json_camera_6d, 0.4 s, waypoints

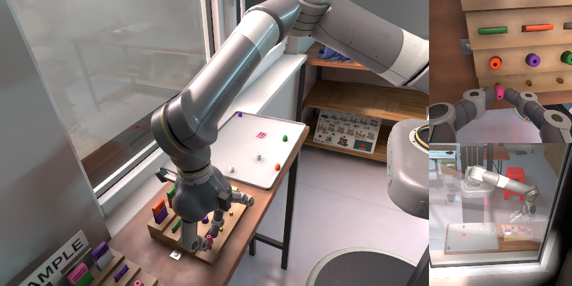R -12 195 601, 12 80 59, 58 -54 61, 11, tips 0 -19 176, 30 117 163, 0 15 178, -30 117 163. Camera 552, -8 -82 -56
{"arm": {"position": [-0.012, 0.195, 0.601], "rotation": [-0.805, -0.270, 0.528, 0.581, -0.538, 0.610], "gripper": 0.011, "thumb": [0.000, -0.019, 0.176], "index": [0.030, 0.117, 0.163], "middle": [0.000, 0.015, 0.178], "ring": [-0.030, 0.117, 0.163]}}

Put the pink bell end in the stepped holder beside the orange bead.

{"arm": {"position": [-0.012, 0.197, 0.602], "rotation": [-0.805, -0.271, 0.527, 0.582, -0.535, 0.613], "gripper": 0.000, "thumb": [0.000, -0.018, 0.175], "index": [0.030, 0.117, 0.163], "middle": [0.000, 0.011, 0.177], "ring": [-0.030, 0.117, 0.163]}}
